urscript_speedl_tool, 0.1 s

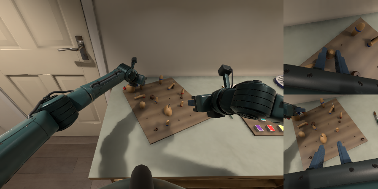R 200 327 330, -12 71 70, 99 0 17, 33. L -3 439 611, 34 71 62, 88 0 -48, 21. Base. Head 0 41. Camera 504, 0 66 75, 100 0 0

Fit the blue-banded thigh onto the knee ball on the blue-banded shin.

speedl(in_tool([0.037, -0.009, 0.051, 0.00, 0.00, 0.00]), a=5) # right
rq_move(178) # right
speedl(in_tool([0.056, 0.001, -0.056, 0.00, 0.00, 0.00]), a=5) # left
rq_move(254) # left
set_base([0.000, 0.000, 0.00])
set_head([0.00, 0.00])
